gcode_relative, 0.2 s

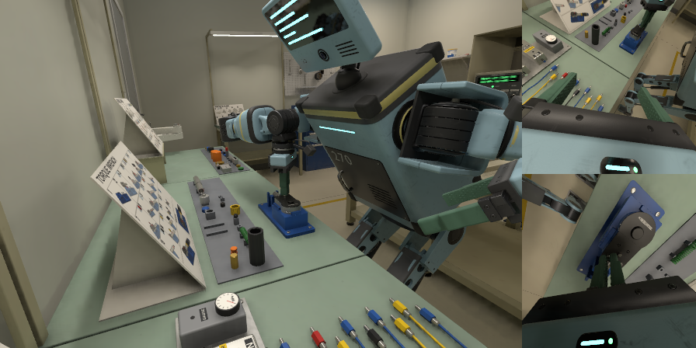R 320 -47 85, 0 -1 -100, 67 74 -1, 7. L 274 406 195, 34 -75 -58, -91 -41 0, 110. Base. Camera 631 651 368, -31 -91 -28, -94 34 -6

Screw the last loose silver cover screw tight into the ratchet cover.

T1 G91 G1 X-0.4 Y0.2 Z-0.6 A0.0 B0.0 C-7.1 S0.0
